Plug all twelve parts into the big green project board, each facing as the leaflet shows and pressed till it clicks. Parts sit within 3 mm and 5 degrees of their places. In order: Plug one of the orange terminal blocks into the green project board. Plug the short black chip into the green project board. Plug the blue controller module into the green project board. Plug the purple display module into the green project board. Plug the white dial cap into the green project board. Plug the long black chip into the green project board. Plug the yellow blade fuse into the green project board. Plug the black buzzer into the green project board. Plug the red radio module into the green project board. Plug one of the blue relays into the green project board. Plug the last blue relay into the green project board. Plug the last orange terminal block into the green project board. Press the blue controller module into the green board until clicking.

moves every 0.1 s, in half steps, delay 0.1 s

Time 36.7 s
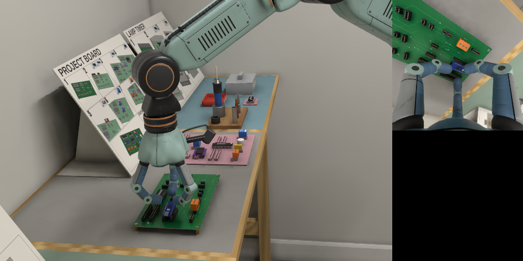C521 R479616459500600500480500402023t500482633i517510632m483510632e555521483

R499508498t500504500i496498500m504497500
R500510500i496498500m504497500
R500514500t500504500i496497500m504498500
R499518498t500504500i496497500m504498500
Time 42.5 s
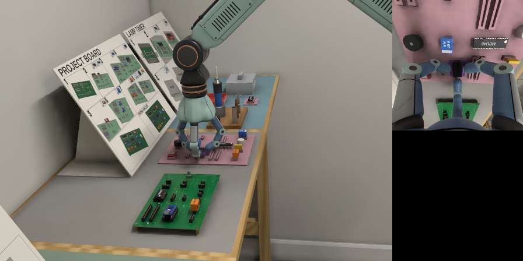C521 R493624533500600500577500437030t500477632i520511633m480512632e562511517

Rt500505500i495498500m504498500
hold
Rt500505500i495497500m504498500
Rt500503500i496497500m504498500
Rt500498500i500499500m504498500
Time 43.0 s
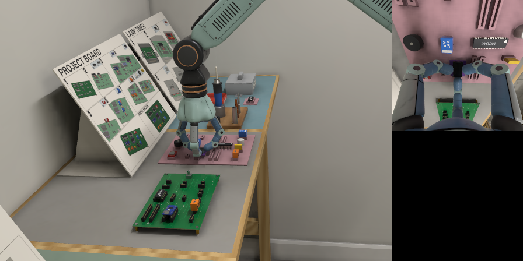C521 R493624533500600500577500437021t500482632i516509633m484510632e562511517

Rt500499500i499499499m500499500
Rt500501498i496498497m502499498
Rt500504498i494497496m504498497
R500496500
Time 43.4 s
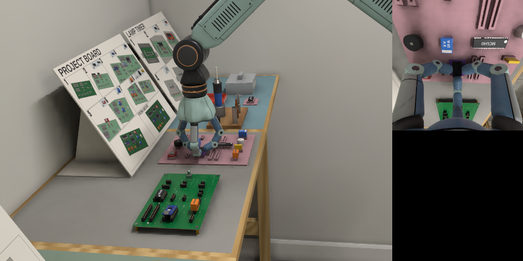C521 R493624533500600500577500437020t500481632i515509633m485508632e562511517

R500488500i495496497m504498498
R500478500i496496498m503498499
R500468500t500503499i497496498m502499499
R498470501
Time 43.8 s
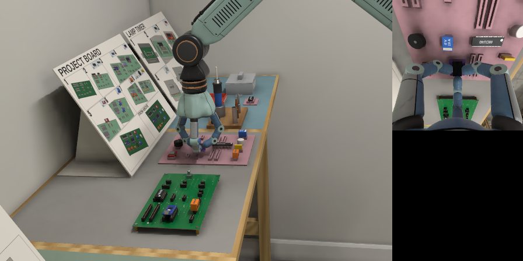C521 R493620533500600500577500437019t500481633i514509633m486508632e564509516

hold
hold
R500500500
hold
R498496494500510500500
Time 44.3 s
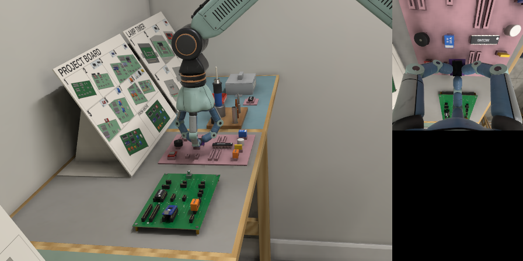C521 R493618533500600500577500437019t500481633i514509633m486508632e564508516

R496488487500526500500
R495482474500544500500
R493480460500564500500
R491484453500580500500t500504498
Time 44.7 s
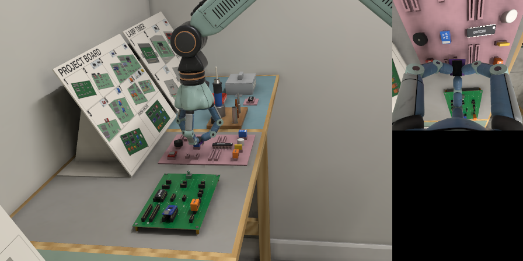C521 R492615529500600500559500420019t500481633i514509633m486508632e565507514

R490494449500588500500i496495497m502498499
R489500445500592500500t500504497
R488502443500594500500
R490500443500596500500
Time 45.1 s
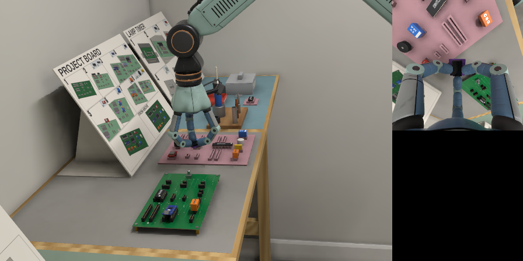C521 R490613519500600500506500400019t500481633i514509633m486508632e565506510

R491500444500594500500
R491500444500594500500
R489502445500594500500
R488502443500594500500
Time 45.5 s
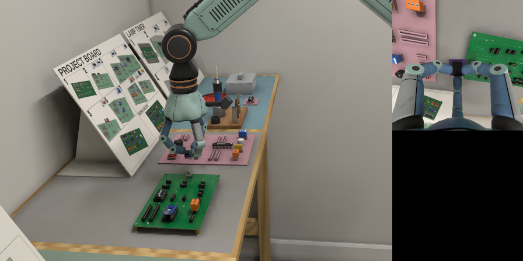C521 R488613507500600501439501420019t500481633i514509633m486508632e564507505

R491502444500594500500
R491500444498596501500
R491500446498594501500
R491500446500596500500
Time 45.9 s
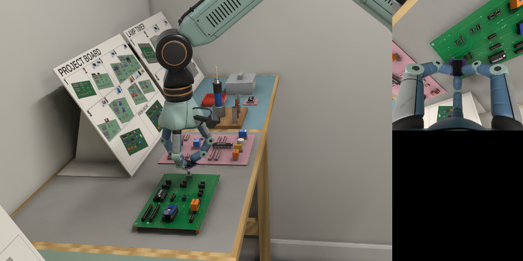C521 R486614493501600501401501488019t500481633i514509633m486508632e561510499

R491500446499596498500
R490502449498588501500
R492508457500576500500
R494510464500554500500
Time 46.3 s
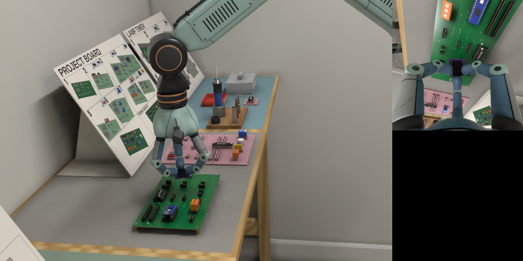C521 R484614482501600500415501553019t500481633i514509633m486508632e559513494

R495510474498526501500
R496512485
R498516492
R499516496
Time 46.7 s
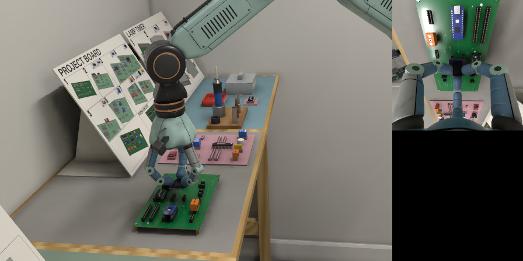C521 R483617477502600499426502567019t500481633i514509633m486508632e558515492

R499510498i497494497m502499499
R500504500
hold
hold
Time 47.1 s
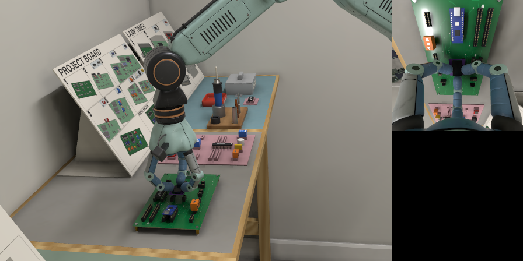C521 R483619477502600499426502567019t500481633i514509633m486508632e557516492

R500500500
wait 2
R499500498501502504500
R499500498502502508500
R500502500
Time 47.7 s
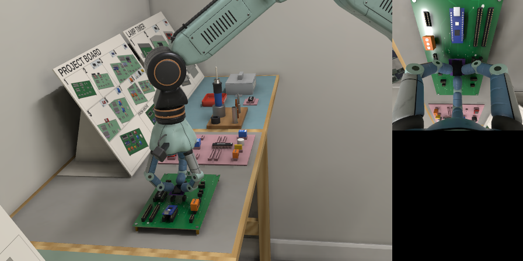C521 R483619477500600499426501568019t500481633i515509633m486508632e558515492

R501506502
hold
R500504500
hold
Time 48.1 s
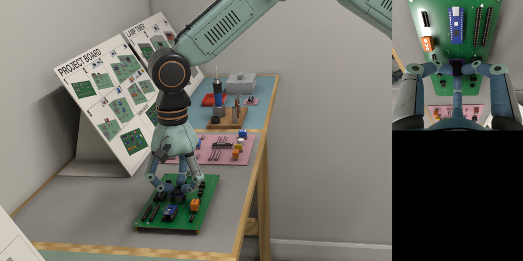C521 R482619477498600500427499568019t500481633i515508633m486508632e558514492

hold
hold
R500508500502502499500t500507497i494493495m503498498
R500516500501502498500t500507496m504497497
R499520498i493492494
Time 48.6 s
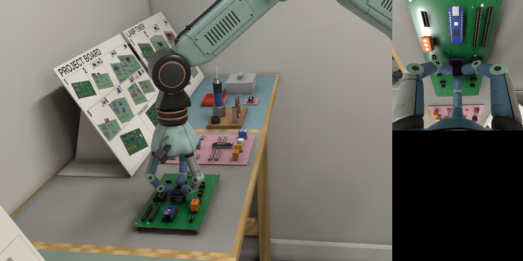C521 R483620477498600500427498568019t500481632i515509633m486508632e558515492

R499522498m504498498
R499522498
Rm503498499
R499510498
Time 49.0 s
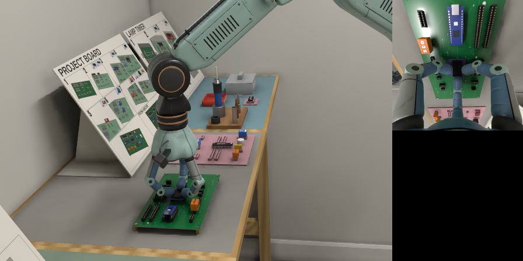C521 R483622477499600500427499568019t500481632i515509632m487508631e557516492

R499504498
hold
R499504498
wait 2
R500502500t500503499i497496498m502499500
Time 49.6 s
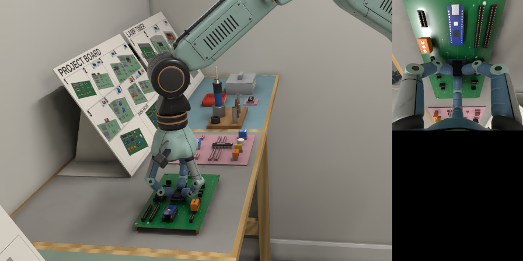C521 R483621477499600500427499568018t500481632i515509633m487508632e557516492

R500500500t500501500i499500500m501500500
Rt500498500i502501500m498501500
R500498500t500497500i503502500m497502500
R500492500
R500484500t500499500m497502500
R499476498i501501500m497501501
R501472502i501500500m498501501
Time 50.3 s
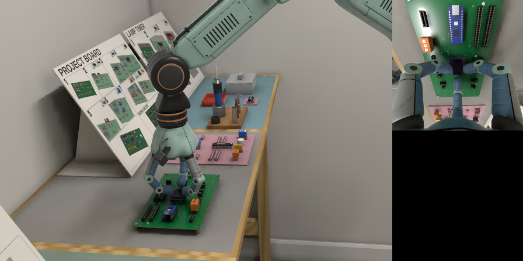C521 R483620477499600501427499568025t500478632i518510633m484509632e558515492

R506482515500496500500
R515494533500490500500
R527500553500484500500
R536502569500480500500
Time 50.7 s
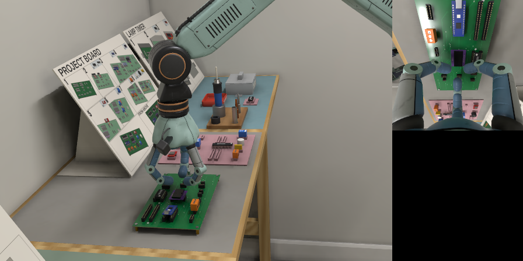C521 R484616480499600500425499566026t500479632i518510633m482510632e560512494

R540500578499478498500
R544500583499476498500
R546502585500474500500
R546500585502474499500
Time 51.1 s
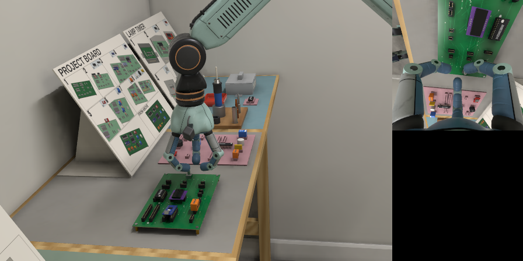C521 R493616496499600500415499553026t500479632i518510633m482510632e566505501

R548498588501476498500
R548500588501476498500
R548500588501476498500
R548498588502474499500
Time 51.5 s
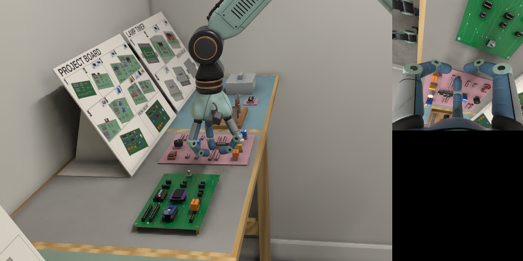C521 R503616515499600500407500536026t500479632i518510633m482510632e572500508

R548498588502474499500
R545498585502476499500
R540502576501480498500
R534508563501482498500
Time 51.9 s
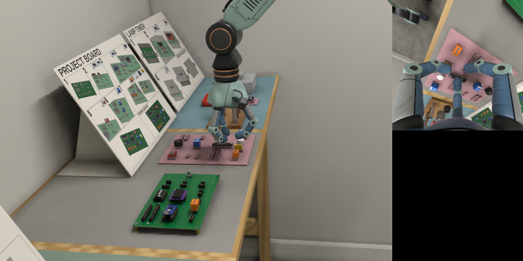C521 R513616535499600500401499517026t500479632i518510633m482510632e577497515

R526512547
R517514531
R509510516500500500500
R504506505
